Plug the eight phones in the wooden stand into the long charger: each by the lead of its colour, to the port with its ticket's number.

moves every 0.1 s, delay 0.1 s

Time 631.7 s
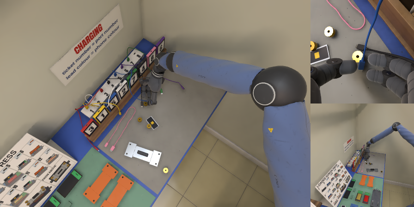C569 R490758355471589465470526592016t500480659i515519660m485519660e577615301

R498505496e489510502
R498507495e489512503
R499506496e490513503
R499503497e491512503
R500501498
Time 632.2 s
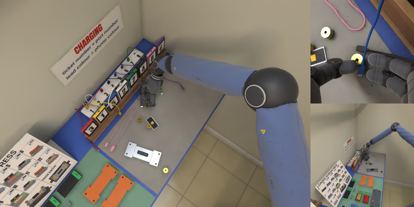C569 R489762354471589465470526592016t500480659i515519660m485519660e572616301

hold
hold
Rt500505500i500495500m500495500
hold
Rt500505500i500495500m500495500
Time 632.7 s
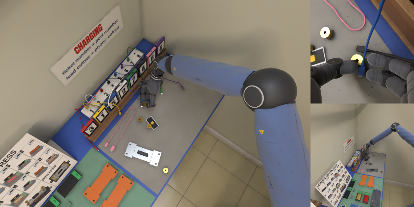C569 R489762354471589465470526592009t500483659i515515661m485516660e572616301

Rt500504500i500494500m500495500
Rt500503500i500494500m500495500
Rt500498499i500494499m500500499
Ri500494499m500500499
Rt500499499i500494499
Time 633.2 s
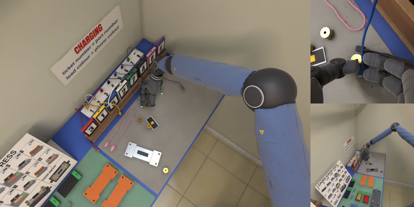C569 R489762354471589465470526592005t500484659i515509661m485513660e572616301

Ri500494499
Rt500502499i500499499m500498499
Rt500504499i500499499m500497499
Ri500500499
hold
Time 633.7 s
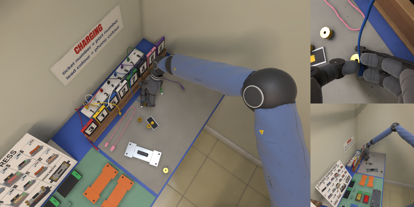C569 R489762354471589465470526592002t500485658i515506661m485513660e572616301

hold
hold
Ri500498498
hold
R501496500
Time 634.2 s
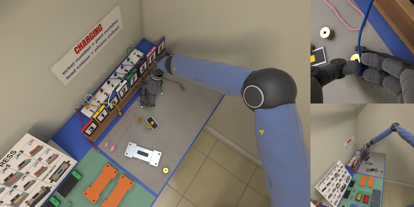C569 R489762354471589465470526592002t500486658i515507660m485513660e572616301

R502493500m500497499e494506502
R503489501t500502499e492503500
R504485502500500500500e491501498
R504483503m500497498e493501498
R504483503e497502500
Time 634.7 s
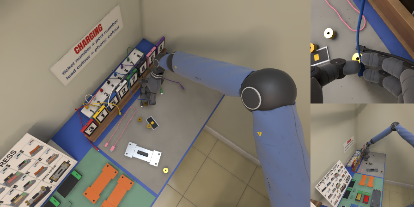C569 R490757355471589465470526592002t500486658i515507660m485513661e568612298

R504483502
R504484502
R503487501
R502492501
R501496500
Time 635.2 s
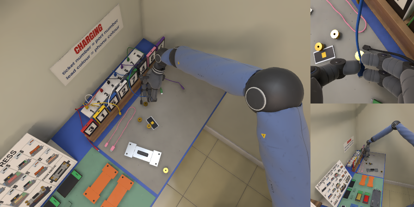C569 R491751356471589465470526592001t500486658i515507660m485512661e570609297

hold
hold
R502498499
hold
hold
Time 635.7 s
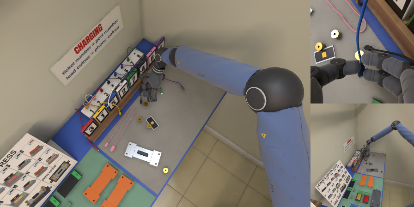C569 R491751356471589465470526592002t500486658i515507660m485512661e570609297

hold
R501498498
hold
hold
hold
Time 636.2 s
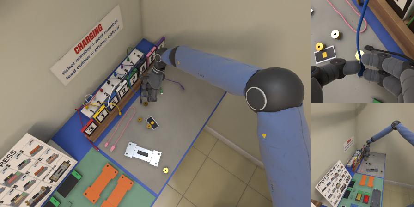C569 R491750356471589465470527592002t500486658i515507660m485512661e570609297

hold
R503492497503502500500t500504499i500496498m500496498
R504484493506505500500
R504472488510510501500t500504498m500495497
R504464484513514502500t500505498i500495497m500494497
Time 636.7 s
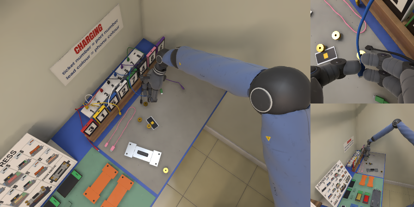C569 R492745354468591475478519596001t500486658i515507660m485513661e570597290

R501460481515517502500t500506497i500494497m500493497
R497463481516520501500m500493496
R491468481516523501500t500506497i500494496
R485471480515526501500i500494496m500492496e488465460
R482473479515527503500e500475472
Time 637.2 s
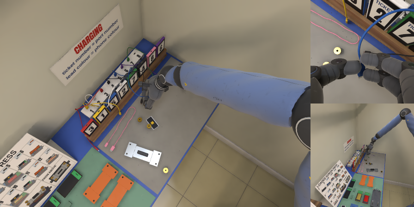C569 R488727345464592515517491598000t500487658i515506660m485512661e568570266

R480473478515527506500e515485488
R481474479515526509500e520497504
R479475480516526511500e515507514
R475479481515524514500e505520525
R469484483515523517500e494533534
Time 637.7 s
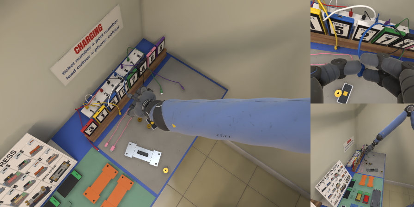C569 R476714336466576556563475573000t500487658i515506660m485512661e578567266

R466488486515521520500e482545541
R465490487515519522500e471555543
R468494494513514521500e461547529
R470499501511509517500e455536514
R474504509509505512500
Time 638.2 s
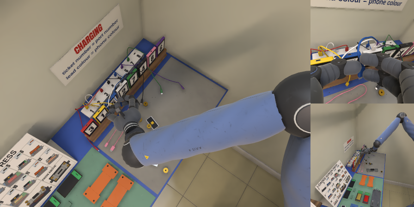C569 R458709333464547580588488547000t500487658i515505660m485512661e564587281

R479508515506502507500
R486508515503500504500
R491505511502499503500
R496502505
Rt500503499i500497499m500495498
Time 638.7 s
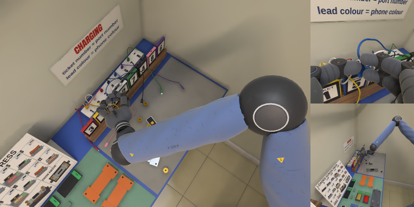C569 R451713339461540583589492545000t500487658i515505660m485512661e557594284

Rm500496498
hold
hold
hold
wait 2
R500498501502503500500
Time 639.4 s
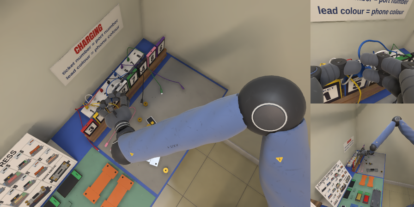C569 R451713339461539583589492545000t500487658i515506661m485512661e557594284

R499499502505505500500
R497501503507507500500m500495497e470525502
R497501504509508501500
R498502505509508501500
R496502505509507501500t500504498i500496497
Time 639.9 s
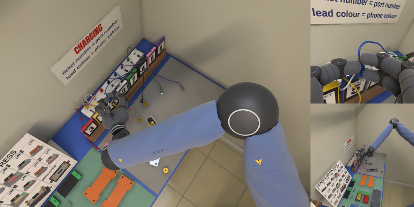C569 R449713341470530591593488535000t500487658i515505661m485512661e542602281

R496503507509508502500t500505498i500495497m500494497
R496504508508507502500t500506497i500494496m500493496
R497503506506505502500t500507497e469517487
R499501503t500505498i500495497m500494497e478509488
Rt500503499i500497498m500495497
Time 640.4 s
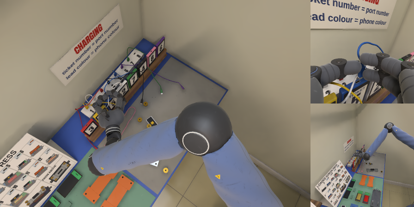C569 R447716345480518596597487523000t500487658i515505661m485512661e525609274

hold
hold
hold
hold
R500498499499499500500e498500498
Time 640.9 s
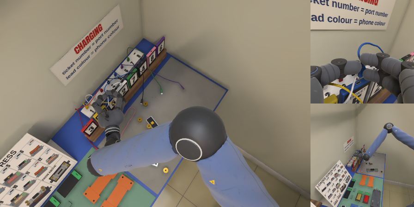C569 R447716345480517596597487522000t500487658i515505661m485512661e524609273

R499497499499498500500e499495496
R498496499498498500500e499493495
R499497499498498500500e500494496
Re500498498
R501498499499499500500
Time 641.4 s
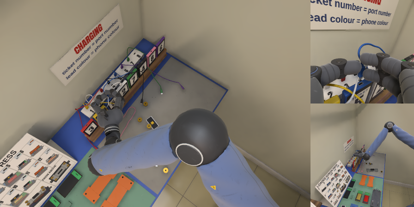C569 R446716345477520595596488526000t500487658i515505661m485512661e524605270

hold
hold
hold
hold
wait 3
R503501497
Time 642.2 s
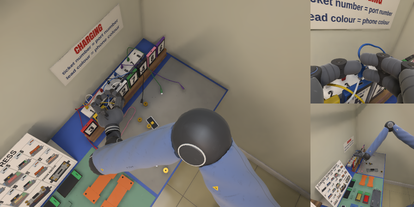C569 R445716345477520595596488526000t500487658i515505661m485512661e525604270

R504504495
R503504496
R501502499
R501501501
R502502501t500505498i500495497m500494497
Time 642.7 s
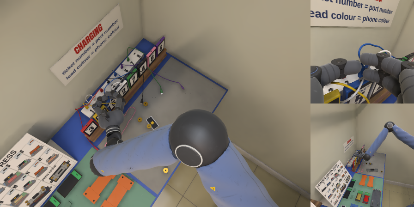C569 R446718345477520595596488526000t500487658i515505661m485512661e523606270

R502501500503500503500t500504498i500496498m500495497e487508494
R503501499505500506500m500494497e476510486
R503501497506500508500t500505498i500495497e469512479
R503502497506500509500t500506497m500493496
R504504498505500507500t500507497i500494496m500492496
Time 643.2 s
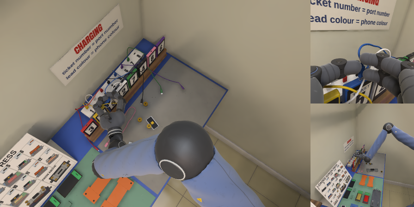C569 R447718344475510596597496526000t500487658i515505661m485512662e514609263

R504506499503500504500t500508496i500493496m500491495
R503507500i500493495
R503506501t500508495
hold
hold
